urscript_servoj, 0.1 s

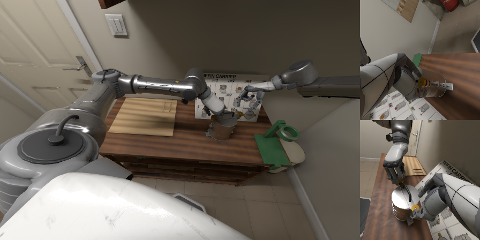R joints 97 44 -124 71 -3 52 108, 659 -77 226, -33 9 -94, 26 97 0, 25, tips 14 21 134, 17 77 136, 6 47 80, -11 44 71. L joints 58 52 -62 122 77 -52 -34, 568 48 180, 33 -9 -94, 26 97 0, 22, tips 14 -24 134, 16 -78 136, 6 -46 80, -11 -43 72. Torso joints 727. Base. Head 25 51. Camera 126 33 659, 57 27 -78, 43 -90 0
servoj([1.7017, 0.7680, -2.1624, 1.2328, -0.0530, 0.9078, 1.8838]) # right
rq_move(193) # right
set_thumb([0.014, 0.021, 0.134]) # right
set_index([0.017, 0.077, 0.136]) # right
set_middle([0.006, 0.047, 0.080]) # right
set_ring([-0.011, 0.044, 0.071]) # right
servoj([1.0200, 0.9069, -1.0748, 2.1311, 1.3508, -0.9158, -0.5928]) # left
rq_move(201) # left
set_thumb([0.014, -0.024, 0.134]) # left
set_index([0.016, -0.078, 0.136]) # left
set_middle([0.006, -0.046, 0.080]) # left
set_ring([-0.011, -0.043, 0.072]) # left
set_torso([0.727])
set_base([0.000, 0.000, 0.0000])
set_head([0.4404, 0.8898])

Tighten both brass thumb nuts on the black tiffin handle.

servoj([1.6878, 0.7642, -2.1606, 1.2291, -0.0538, 0.9014, 1.8755]) # right
rq_move(214) # right
set_thumb([0.014, 0.023, 0.134]) # right
set_index([0.016, 0.078, 0.136]) # right
set_middle([0.007, 0.047, 0.080]) # right
set_ring([-0.011, 0.043, 0.071]) # right
servoj([1.0206, 0.9026, -1.0762, 2.1266, 1.3495, -0.9157, -0.5935]) # left
rq_move(200) # left
set_middle([0.006, -0.047, 0.080]) # left
set_ring([-0.011, -0.043, 0.071]) # left
set_base([0.000, 0.000, -0.0003])
